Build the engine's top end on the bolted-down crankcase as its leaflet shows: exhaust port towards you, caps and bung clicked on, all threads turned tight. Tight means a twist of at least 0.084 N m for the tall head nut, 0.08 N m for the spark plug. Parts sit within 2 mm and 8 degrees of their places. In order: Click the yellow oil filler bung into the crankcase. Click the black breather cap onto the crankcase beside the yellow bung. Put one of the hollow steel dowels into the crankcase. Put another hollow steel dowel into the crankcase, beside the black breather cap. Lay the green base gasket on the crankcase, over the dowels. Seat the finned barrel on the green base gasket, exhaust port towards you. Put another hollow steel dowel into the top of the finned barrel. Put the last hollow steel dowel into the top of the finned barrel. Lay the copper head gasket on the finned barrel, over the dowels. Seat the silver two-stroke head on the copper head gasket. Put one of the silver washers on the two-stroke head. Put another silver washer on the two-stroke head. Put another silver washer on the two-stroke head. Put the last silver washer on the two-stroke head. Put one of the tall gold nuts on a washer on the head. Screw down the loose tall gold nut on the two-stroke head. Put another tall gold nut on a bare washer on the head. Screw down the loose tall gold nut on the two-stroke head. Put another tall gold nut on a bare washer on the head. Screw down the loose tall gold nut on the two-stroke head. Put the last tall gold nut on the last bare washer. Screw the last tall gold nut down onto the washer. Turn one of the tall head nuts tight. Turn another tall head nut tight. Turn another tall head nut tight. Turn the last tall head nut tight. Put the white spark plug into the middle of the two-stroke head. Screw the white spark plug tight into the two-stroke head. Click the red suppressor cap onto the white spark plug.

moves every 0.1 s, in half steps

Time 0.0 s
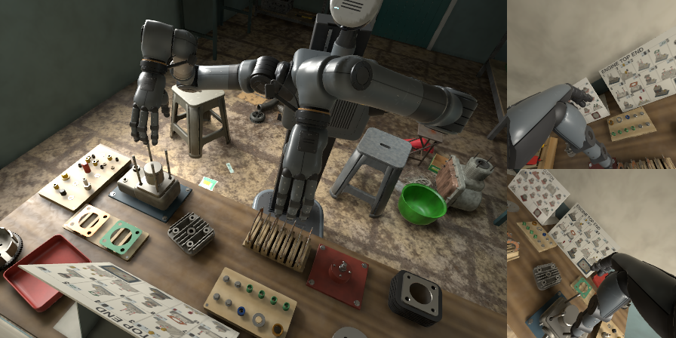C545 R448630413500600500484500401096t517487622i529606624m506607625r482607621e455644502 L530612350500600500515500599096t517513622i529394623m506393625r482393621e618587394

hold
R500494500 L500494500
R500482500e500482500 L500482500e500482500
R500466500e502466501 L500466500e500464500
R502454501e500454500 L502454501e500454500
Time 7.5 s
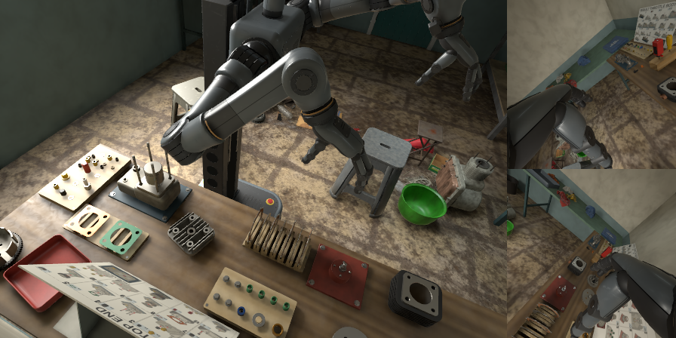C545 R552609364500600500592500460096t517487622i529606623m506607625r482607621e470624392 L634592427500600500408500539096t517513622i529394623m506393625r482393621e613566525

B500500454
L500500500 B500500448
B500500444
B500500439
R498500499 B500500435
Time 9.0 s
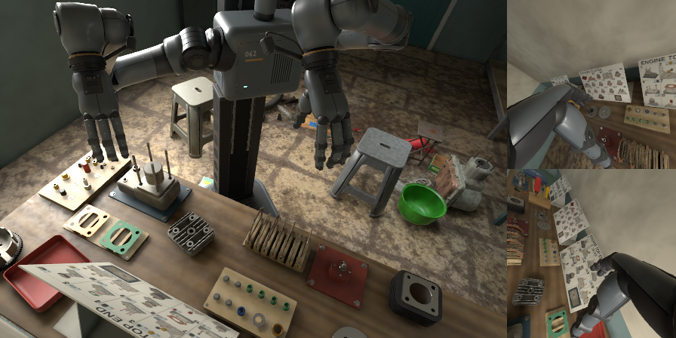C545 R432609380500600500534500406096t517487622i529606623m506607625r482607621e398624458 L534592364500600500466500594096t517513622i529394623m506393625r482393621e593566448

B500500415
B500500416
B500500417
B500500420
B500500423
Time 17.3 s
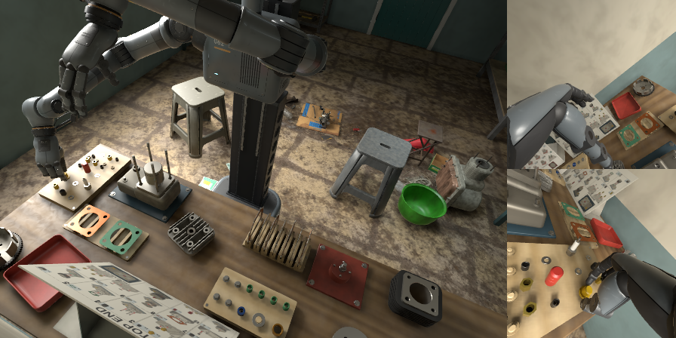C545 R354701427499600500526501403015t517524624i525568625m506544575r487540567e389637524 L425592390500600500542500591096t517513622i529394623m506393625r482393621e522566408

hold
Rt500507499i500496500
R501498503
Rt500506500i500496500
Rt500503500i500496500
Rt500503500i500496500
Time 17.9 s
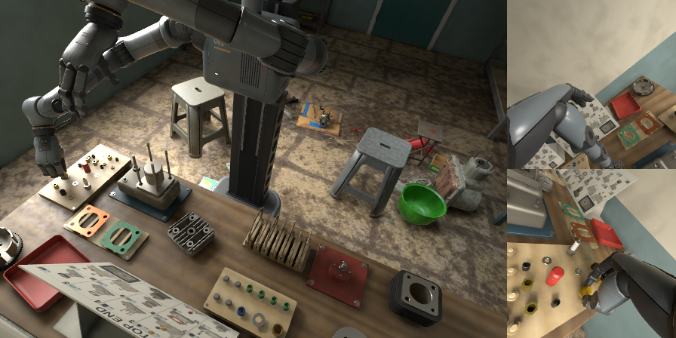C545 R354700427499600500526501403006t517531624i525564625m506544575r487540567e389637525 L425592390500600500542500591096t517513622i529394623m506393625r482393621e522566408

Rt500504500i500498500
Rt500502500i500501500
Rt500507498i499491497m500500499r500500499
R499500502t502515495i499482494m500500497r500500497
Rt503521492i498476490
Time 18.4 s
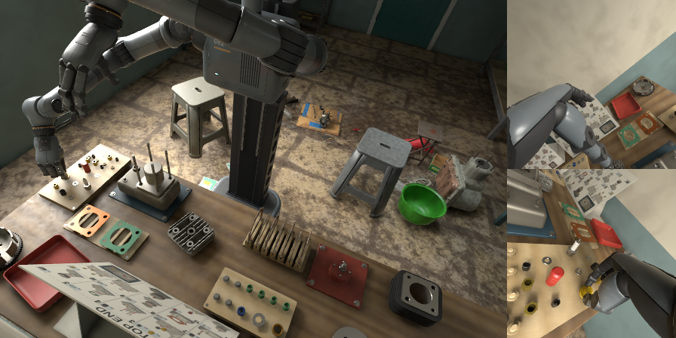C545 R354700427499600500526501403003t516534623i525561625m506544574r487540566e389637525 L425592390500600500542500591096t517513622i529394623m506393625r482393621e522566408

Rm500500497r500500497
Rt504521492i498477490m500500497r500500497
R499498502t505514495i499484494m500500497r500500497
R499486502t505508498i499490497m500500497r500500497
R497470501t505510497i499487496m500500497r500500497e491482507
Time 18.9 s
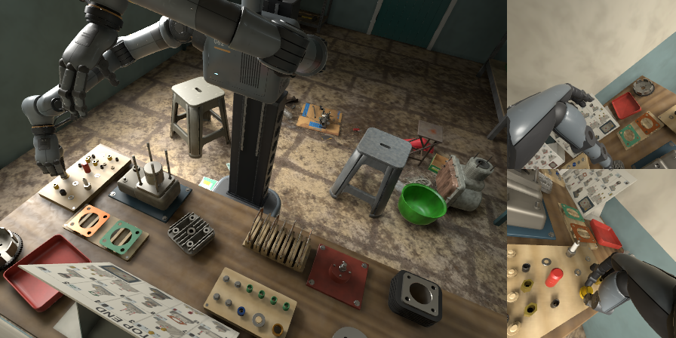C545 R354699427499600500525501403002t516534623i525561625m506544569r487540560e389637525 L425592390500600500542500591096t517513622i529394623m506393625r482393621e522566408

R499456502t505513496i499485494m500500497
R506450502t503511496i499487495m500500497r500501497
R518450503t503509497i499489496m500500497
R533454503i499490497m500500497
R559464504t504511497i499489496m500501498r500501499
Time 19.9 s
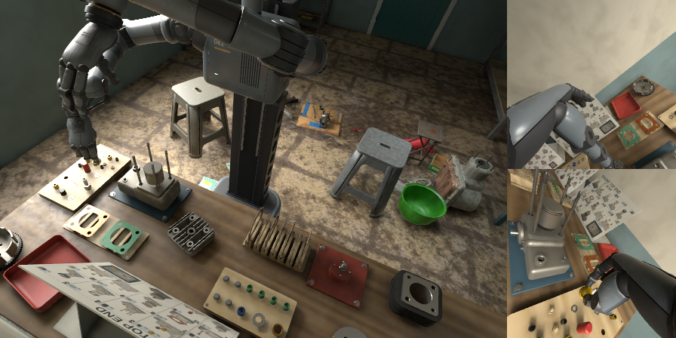C545 R388682430499600501525501403003t516533623i525560625m506545563r486543556e389627540 L425592390500600500542500591096t517513622i529394623m506393625r482393621e522566408

R621494514t505523492i498478491
R618494512
R595494510500500500500i498479490
R569498506i498478490
R537510504
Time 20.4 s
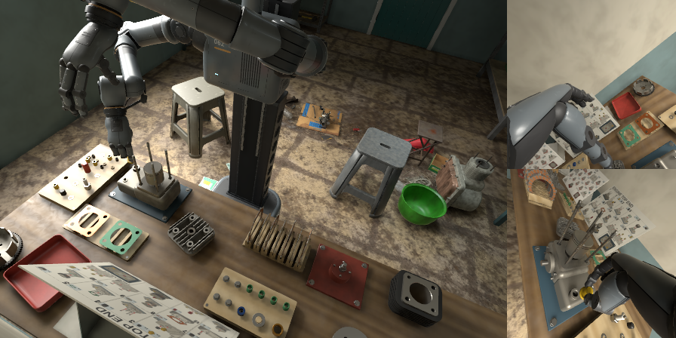C545 R413681433499600501525501403002t515534623i525560625m506545563r486543556e391631543 L426592390500600500542500591096t517513622i529394623m506393625r482393621e522566408

R514518501t507519494i499481492
R502514501t507516495i499483493
Rt506510497i499490496m500500499r500501500
Rt505510497
hold
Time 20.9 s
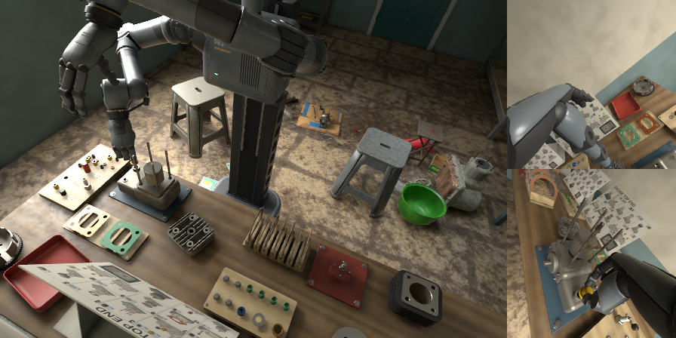C545 R414683433499600501525501403003t517533623i525561625m506545563r486543556e392632543 L425592390500600500542500591096t517513622i529394623m506393625r482393621e522566408

R501500498
R503506499
R503512499
R501512498
R500510500
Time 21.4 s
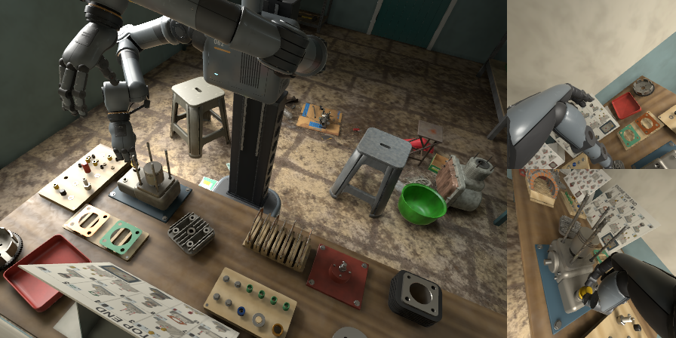C545 R415685432499600501525501403003t517533623i525561625m506545563r486543556e392633543 L425592390500600500542500591096t517513622i529394623m506393625r482393621e522566408

R502508501
hold
Rt503512496i499487495m500500501
Rt503515495i499485494
Rt504518494i499482493
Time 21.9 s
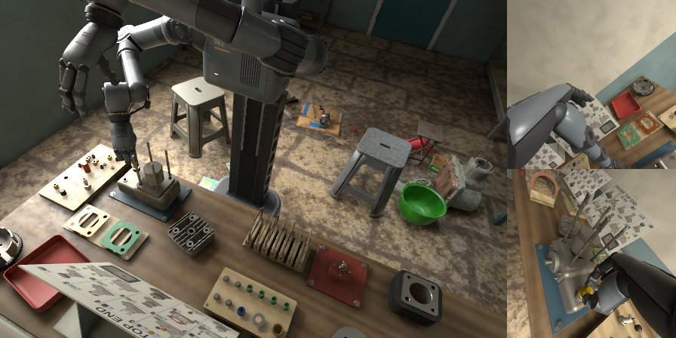C545 R415686433499600501525501403003t517533623i525560624m506545563r486543556e392634543 L425592390500600500542500591096t517513622i529394623m506393625r482393621e522566408

R499508502t504521493i498480492
R499514502t504523492i498478491
R499518502
R498522499i498478490
R497524501t506521492
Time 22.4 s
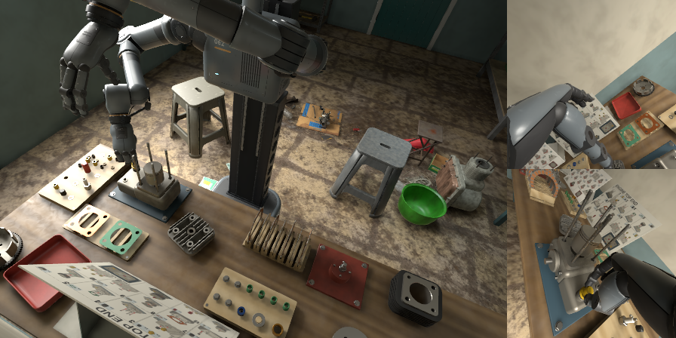C545 R415687432499600500525500403002t514534623i525560624m506545563r486543556e393635543 L426591390500600500542500591096t517513622i529394623m506393625r482393621e522566408

R499526502
Rt505521492
R497520501
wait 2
R496512500
R496506500
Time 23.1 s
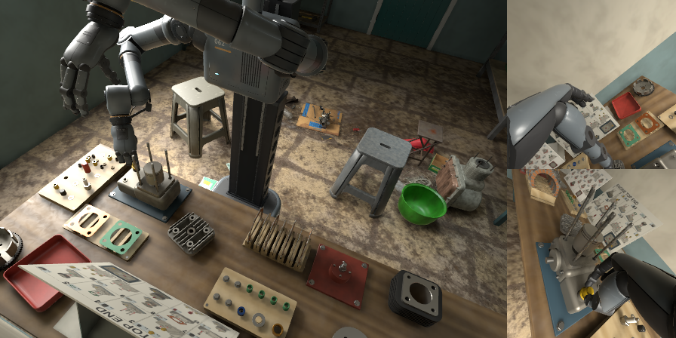C545 R415689433499600500525500403002t514534623i525559624m506545563r486543556e393635543 L426591391500600500542500591096t517513622i529394623m506393625r482393621e522566408

R496500500 L497502497
R496496500
hold
R497496501
L499500502
hold
Rt505516495i499484494
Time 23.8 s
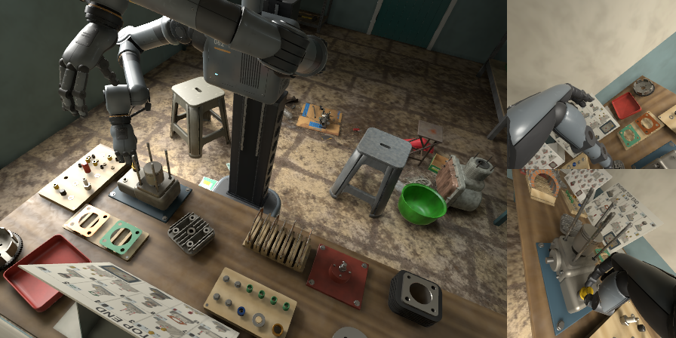C545 R415688433499600501525501403002t514534623i525560624m506545563r486543556e393635543 L425592390500600500542500591096t517513622i529394623m506393625r482393621e522566408

R496496500t502506498i500494498 L499500502
Rt500499500i500501500
Rt500499500i500501500
Rt500498500i500501500
Rt500498500i500501500
Rt500494500i500504499m500499502r500499502
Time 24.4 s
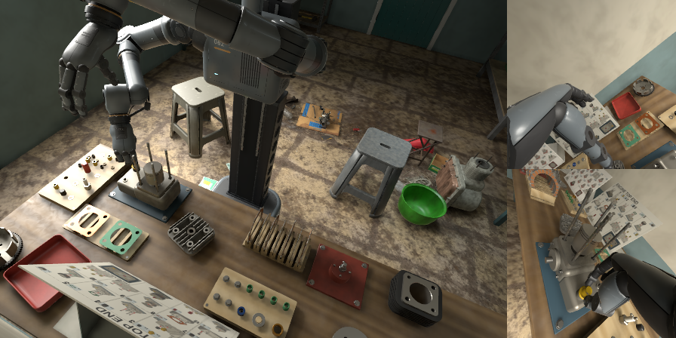C545 R415688433499600501525501403006t514531623i525563625m506545563r486543556e393634543 L425592390500600500542500591096t517513622i529394623m506393625r482393621e522566408

R500500500t502495500i501505499m500499505r500498505 L501500498
Rt502496501i500505500m500500506r500497506
Rt502498501i500502501m500500506r500498507
Ri500500501m500500506r500499505
Rt501499500m500499505r500500504
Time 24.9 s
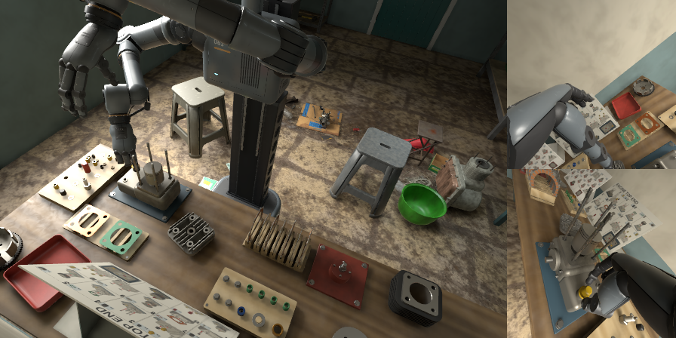C545 R414688433499600501525501403014t516526624i525568625m506544572r487540565e393634543 L425592390500600500542500591096t517513622i529394623m506393625r482393621e522566408

hold
hold
R502486501r500500501
R498472499
R484470491500502500500
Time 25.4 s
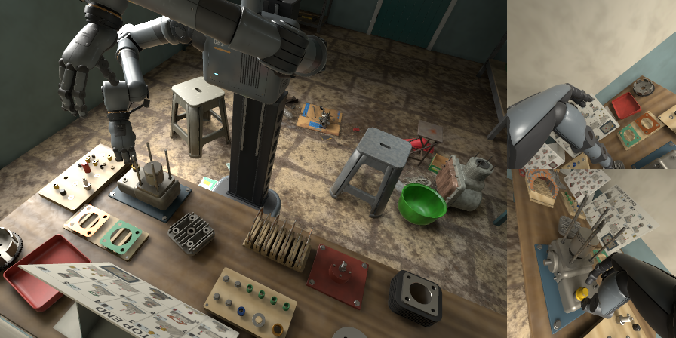C545 R414684432499600501525501403014t516525624i525567625m506543574r487540567e392633543 L425592390500600500542500591096t517513622i529394623m506393625r482393621e522566408

R464476483500506500500
R432492471500512500500 L500500500
R409506459500516500500
R394510452500520500500
R391512450500520500500
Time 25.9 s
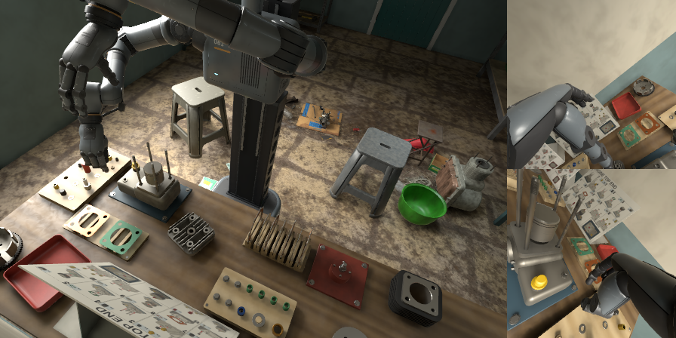C545 R391683423499600501511501401014t516525624i525567625m506543574r487540567e389632536 L425592390500600500542500591096t517513622i529394623m506393625r482393621e522566408

R390512452500520500500 L500500500
R389510454500520500500
R394510453497520501500
R405512458497518501500
R431518468499512502500
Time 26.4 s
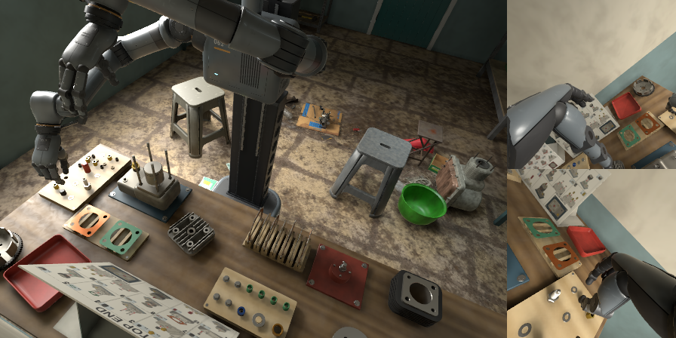C545 R363686411501600501494501400014t516525624i525567625m506543574r487540567e388635522 L425592390500600500542500591096t517513622i529394623m506393625r482393621e522566408

R459526479499508502500
R482530491
R494530498
R500518500
hold
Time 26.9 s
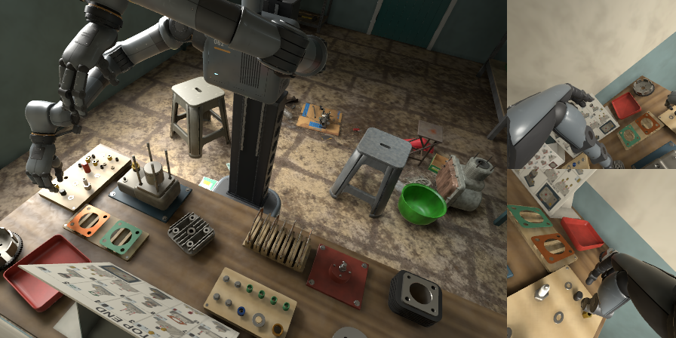C545 R359693409500600500491500400014t516525624i525567625m506543574r487540567e389638517 L425592390500600500542500591096t517513622i529394623m506393625r482393621e522566408

hold
R501510503 L502500501
R503522503502502501500
R505530504
R504528501
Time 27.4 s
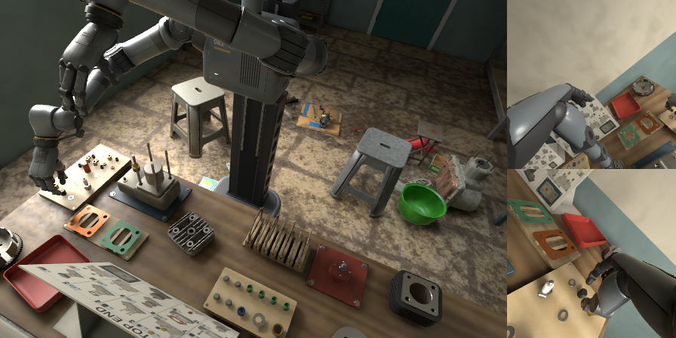C545 R360698410500600501490501400014t516525624i525567625m506543574r487540567e390640517 L425592390500600500542500591096t517513622i529394623m506393625r482393621e522566408

R502528501
R500522500
R500512500
hold
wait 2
Rt500505500i499494500
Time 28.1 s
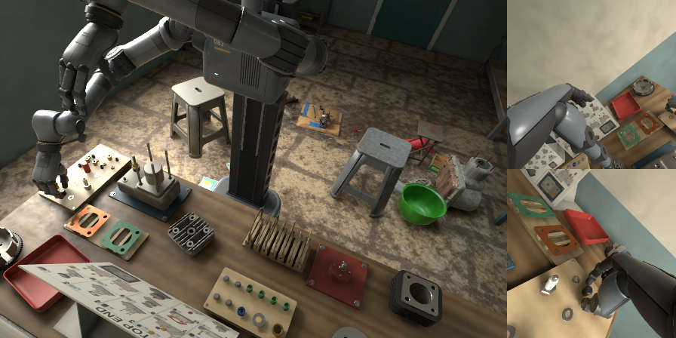C545 R360701410499600501490501400013t516525624i525567625m506543574r487540567e391641516 L425592390500600500542500591096t517513622i529394623m506393625r482393621e522566408

hold
Rt500505500i499494500
Rt500504500i499494500
Rt500504500i499494500
Rt501500500i500497499
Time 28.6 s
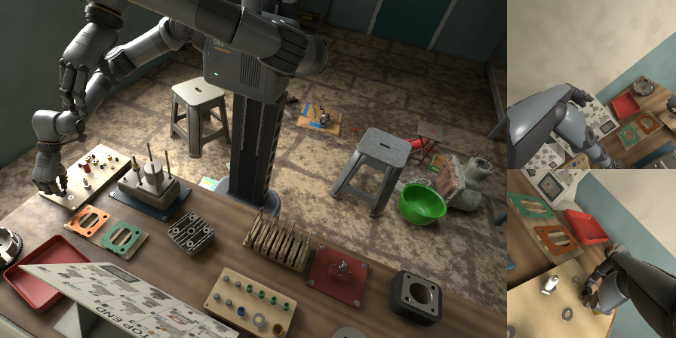C545 R360701410499600501490501400004t516531624i525560626m506543574r487540567e391641516 L425592390500600500542500591096t517513622i529394623m506393625r482393621e522566408

Rt501507498i499492497r500500499
Rt502514495i499487494m500500497r500500497
Rt502519493i499483492
Rt503518494m500500497r500500497
Ri499483493m500500497r500500497
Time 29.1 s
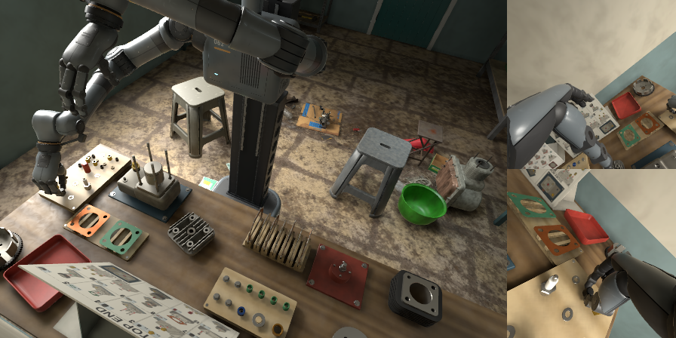C545 R360701410499600501490501400001t514533623i524557624m506544571r487540563e391641516 L425592390500600500542500591096t517513622i529394623m506393625r482393621e522566408

Rm500500497r500500497
Rm500500497r500500497
hold
Rm500500497r500500497
R500492500
R500480500
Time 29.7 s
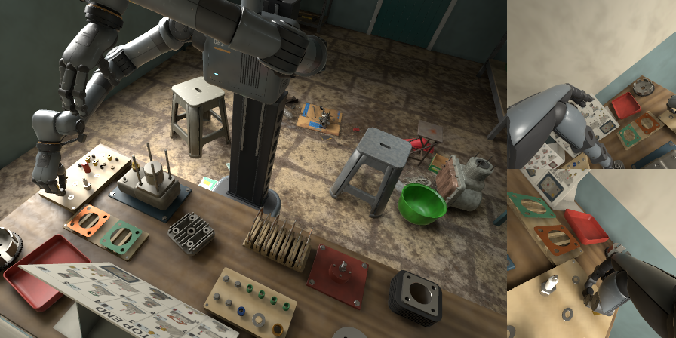C545 R360701410500600501490501400001t514532623i524557624m506544566r487540559e391641516 L425592390500600500542500591096t517513622i529394623m506393625r482393621e522566408

R504466501t506518494m500501498r500501498
R507456503
R523448507
R545440511500500500500m500501499r500502499
R567448516
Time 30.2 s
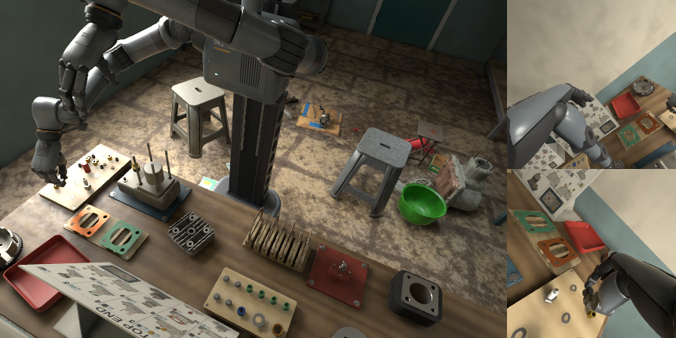C545 R365688411499600501490501400002t515532623i524558624m506545564r487542556e389637521 L425592390500600500542500591096t517513622i529394623m506393625r482393621e522566408

R581468519500500500500
R593484520
R605494522
R611498525
R611500525500500500500
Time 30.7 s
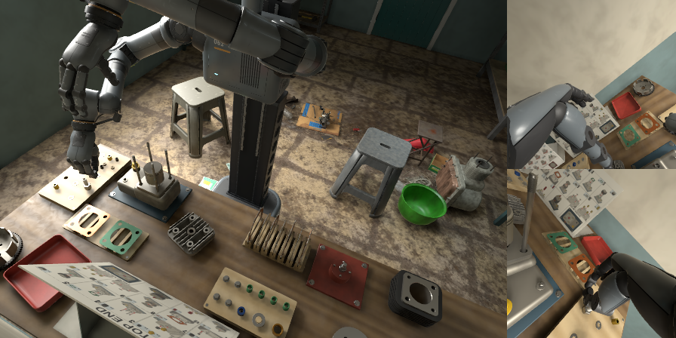C545 R392684416499600501491500400002t515533623i524558624m506545564r486543556e391639530 L425592390500600500542500591096t517513622i529394623m506393625r482393621e522566408

R595500521
R573504516
R546508510
R522518504
R504516501
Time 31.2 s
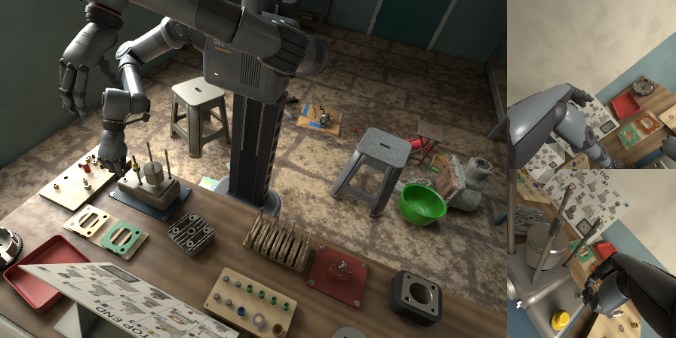C545 R409685420499600500491500400002t515533623i524558624m506545564r486543556e395644532 L425592390500600500542500591096t517513622i529394623m506393625r482393621e522566408

R500510500
R500502500
hold
Rt507518494
R501502498
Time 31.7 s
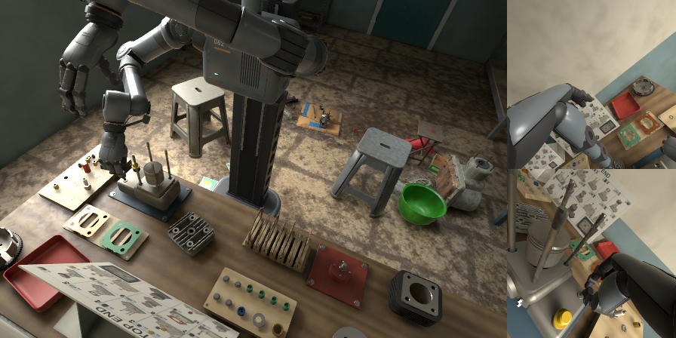C545 R409687420499600501491501400002t515533623i524558624m506545564r486543556e395644532 L425592390500600500542500591096t517513622i529394623m506393625r482393621e522566408

R503506497
R503510497
R501510498
R500508500
hold
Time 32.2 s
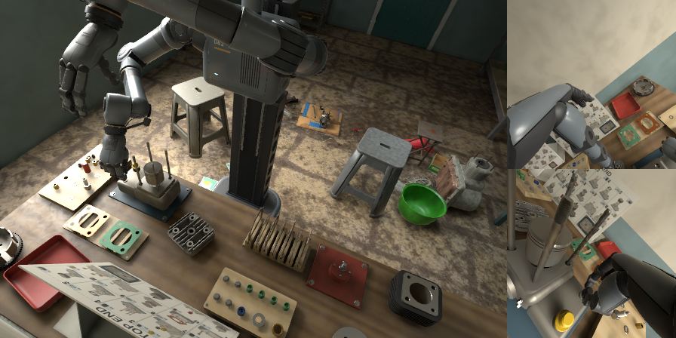C545 R409689419499600501491501400003t517532623i524558625m506545564r486543556e396646532 L425592390500600500542500591096t517513622i529394623m506393625r482393621e522566408

hold
hold
R500508500
R500514500t504518494
R500516500
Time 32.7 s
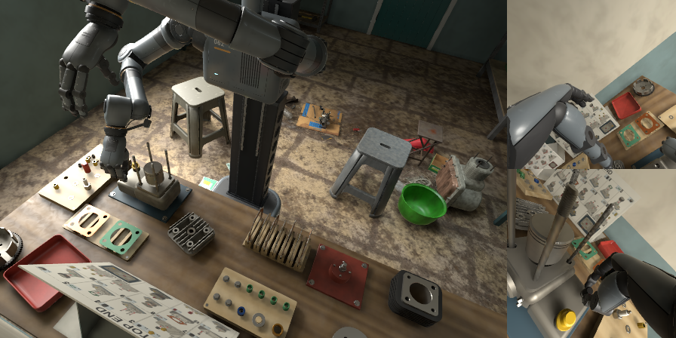C545 R409691419499600501491501400003t517532623i524558625m506545564r486543556e396646532 L425592390500600500542500591096t517513622i529394623m506393625r482393621e522566408

R500516500
hold
hold
hold
R500506500
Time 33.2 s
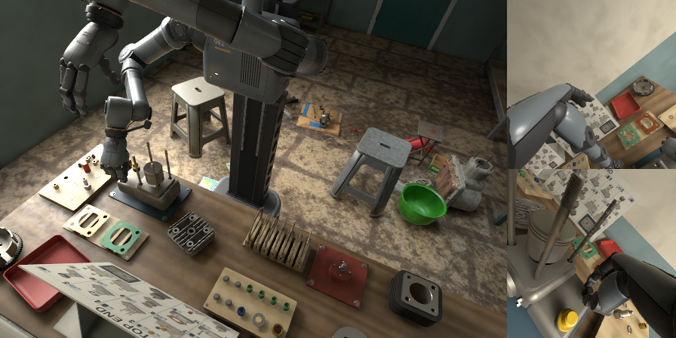C545 R409692419499600500491500400003t517532623i524558624m506545564r486543556e396647532 L426592390500600500542500591096t517513622i529394623m506393625r482393621e522566408

R499500502
R499496502
R500494500500500500500
hold
hold
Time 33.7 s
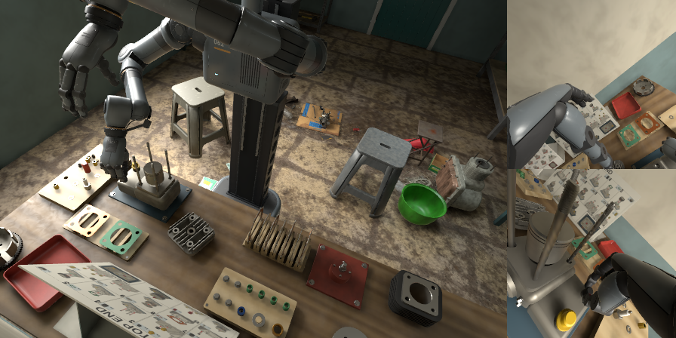C545 R409691419499600501491500400003t517532623i524558625m506545564r486543556e396646532 L425592390500600500542500591096t517513622i529394623m506393625r482393621e523566408

hold
R499492502
R499488502
hold
hold
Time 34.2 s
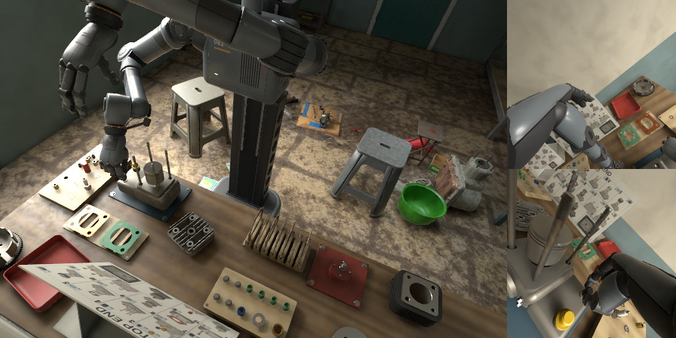C545 R409689420499600500491500400003t517532623i524558625m506545564r486543556e396645532 L425592390500600500542500591096t517513622i529394623m506393625r482393621e523566408

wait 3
R503500499
hold
R501500498
R501500498
hold
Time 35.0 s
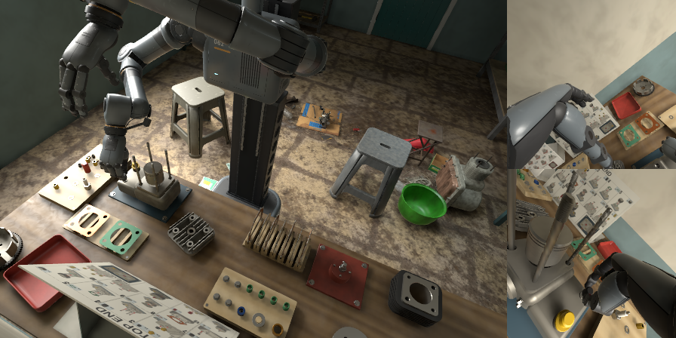C545 R409689419499600500491500400003t517532623i524558625m506545564r486543556e396646532 L425592390500600500542500591096t517513622i529394623m506393625r482393621e522566408

hold
R500508500
R500516500
R500524500t503518494
R500520500
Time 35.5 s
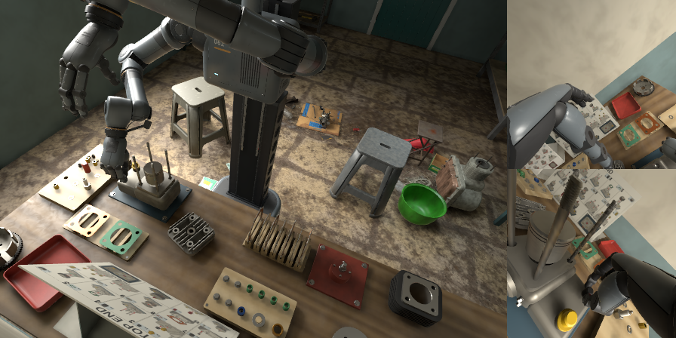C545 R409692419499600500491500400003t516532623i524557624m506545564r486543556e396647532 L425592390500600500542500591096t517513622i529394623m506393625r482393621e522566408

R502516501
hold
hold
R500508500
R500502500
R500498500
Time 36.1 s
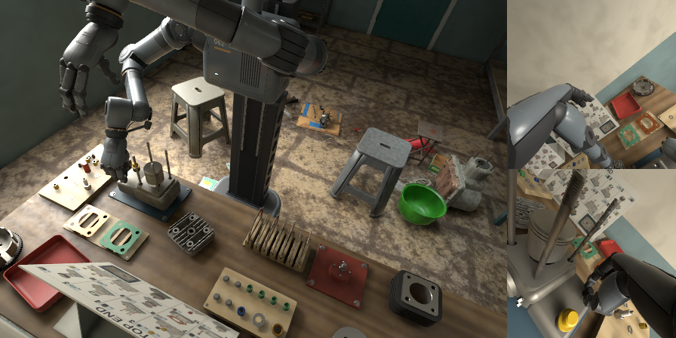C545 R409692419499600500491500400002t515532623i524557624m506545564r486543556e397647532 L425592390500600500542500591096t517513622i529394623m506393625r482393621e522566408

R500496500
R500494500
Rt505513497i499489496m500500499
Rt505511497i499491497
Rt505513496i499489496
Rt503511497i499490497
Rt501504499i500496499 L500500500
Rt499499500i500500499
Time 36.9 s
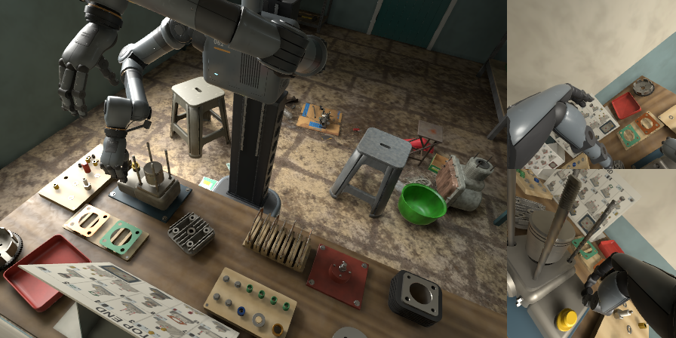C545 R409692419499600500491500400004t516531623i525558625m506545563r486543556e396646532 L425592390500600500542500591096t517513622i529394623m506393625r482393621e522566408

Rt500499500i500501500
Rt500499500i500502500
Rt500498500i500502500
Rt500495500i500506500m500499502r500499502
Rt501495500m500499506r500499505
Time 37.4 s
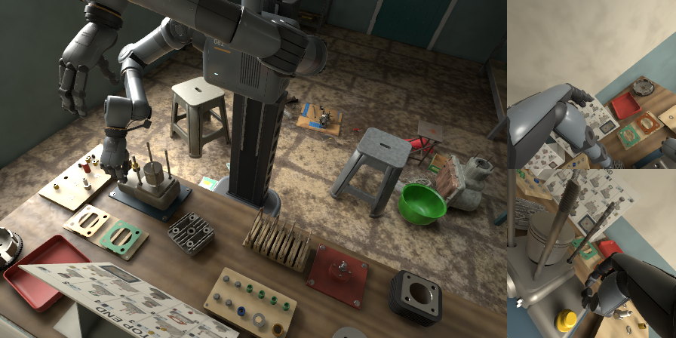C545 R409691419499600500491500400009t516528624i525562625m506545563r486543556e396646532 L425592390500600500542500591096t517513622i529394623m506393625r482393621e522566408

Rt501498500m500498507r500499505
Rt501501500i500502500m500499507r500499505
Rm500500506r500499505
Rr500499505
Rm500500503r500499504
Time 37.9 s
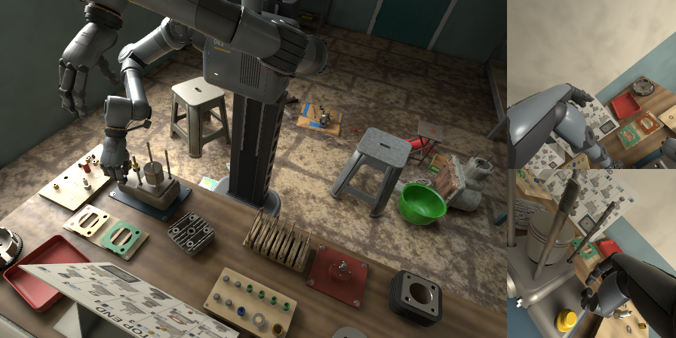C545 R409691419499600500491500400012t517526624i525566625m506544573r487541565e396646532 L425592390500600500542500591096t517513622i529394623m506393625r482393621e522566408

hold
Rm500500501
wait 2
R502486501
R502470501500498500500
R498460506501488498500
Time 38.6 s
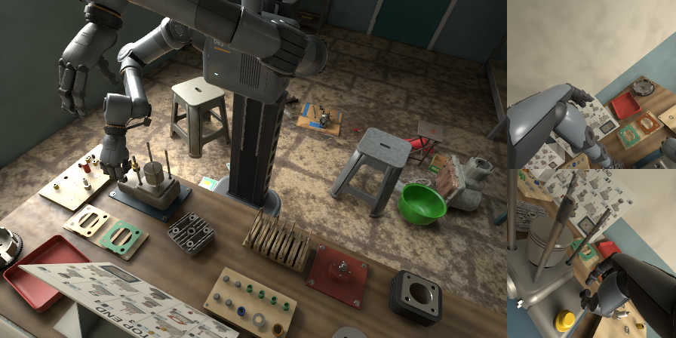C545 R410689419499600500491500400012t517527624i525566625m506544575r487540567e395645532 L425592390500600500542500591096t517513622i529394623m506393625r482393621e522566408

R494460510501476496500
R493474517502462494500
R490492520505452493500
R486502525506440491500
R485506526507430492500
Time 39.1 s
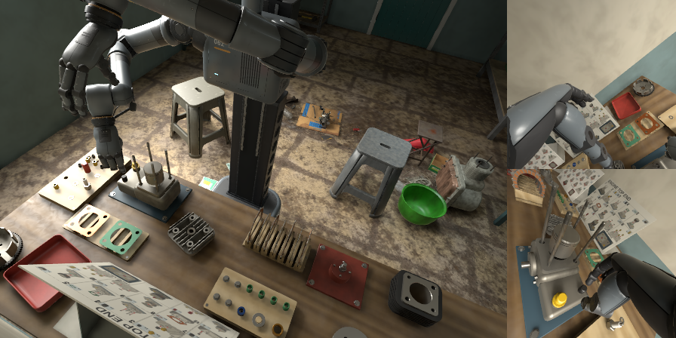C545 R407683424503600504530503405012t517527624i525566625m506544575r487540567e388632533 L425592390500600500542500591096t517513622i529394623m506393625r482393621e522566408

R484506528507424492500
R486506529510422491500
R486506529512422492500
R486508529511424494500
R486510529512424496500
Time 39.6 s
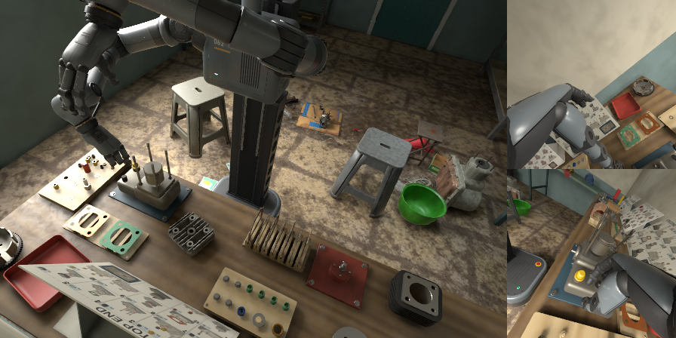C545 R404684432503599514581505442012t517527624i525566625m506544575r487540567e385630523 L425592390500600500542500591096t517513622i529394623m506393625r482393621e522566408

R486510529513422499500
R488508530513422501500
R488508530512424503500
R488510530512422507500e498486452
R490510530512422507500e490458455
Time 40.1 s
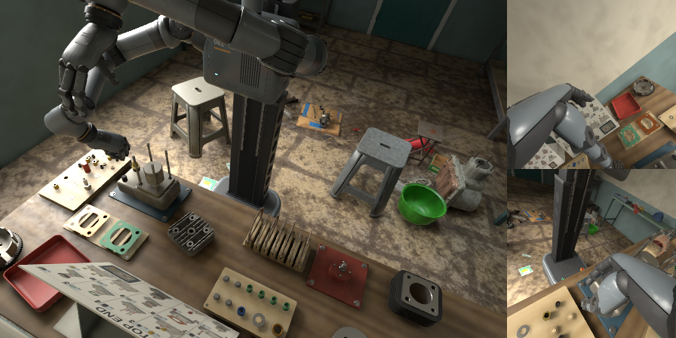C545 R400687441488597522598508517012t517527624i525566625m506544575r487540567e385629508 L425592390500600500542500591096t517513622i529394623m506393625r482393621e522566408

R489508532512426509500e487446463
R489510532510432508500e488448470
R490518526506444507500e492458477
R492524520504458506500e497480486
R497528512503476503500e502500490
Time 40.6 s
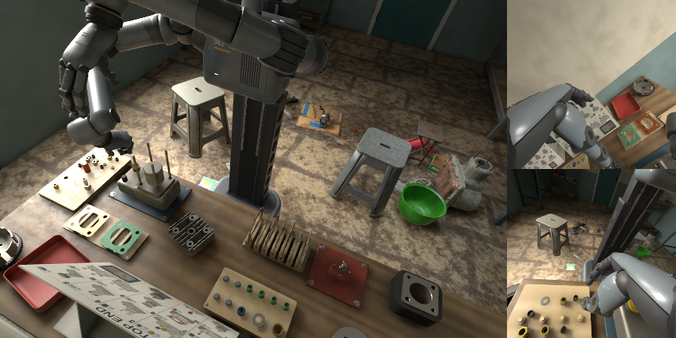C545 R396691448470594517572510569012t517527624i525566625m506544575r487540567e383618502 L425592390500600500542500591096t517513622i529394623m506393625r482393621e522566408

R501528503e504512495
R501518498
R500506500
R500500500
hold
R500500500t500503500i500497500
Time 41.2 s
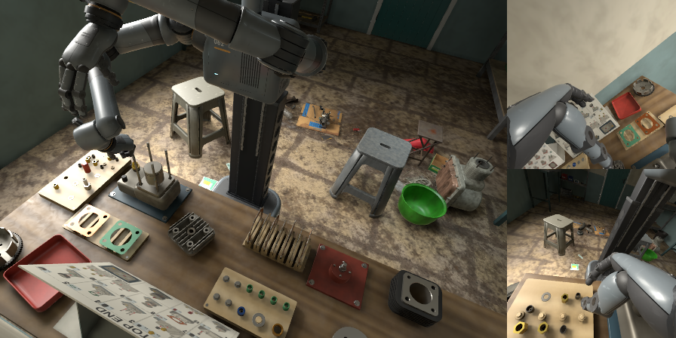C545 R396695448469594517569510571012t517527624i525566625m506544575r487540567e383620501 L425592390500600500542500591096t517513622i529394623m506393625r482393621e522566408

R492508503t500505499i499495499
R483516506498500499500t501516496i498484495m500500497r500500498
R482522508t500503499i500496499m500500499r500500499
R487524506t501511497i499489496m500500498r500500498
R495524502500502500500t500493502i501508503m500500502r500500501
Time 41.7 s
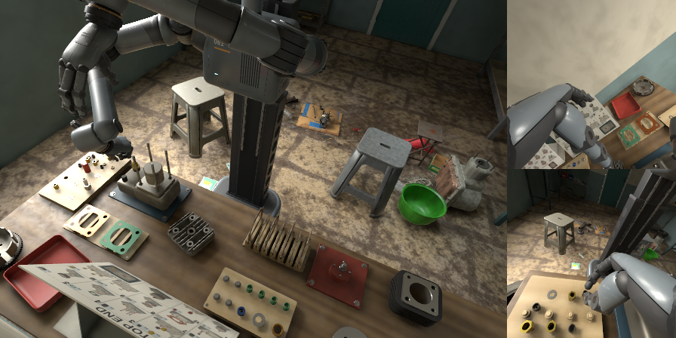C545 R393699450469594516569511571000t517536622i524556623m506544573r487540565e383621502 L425592390500600500542500591096t517513622i529394623m506393625r482393621e522566408

R500522500
R502514501t499492502
Rt499496501i500505501
L500500500
R500502500
Rt500504500i500499500
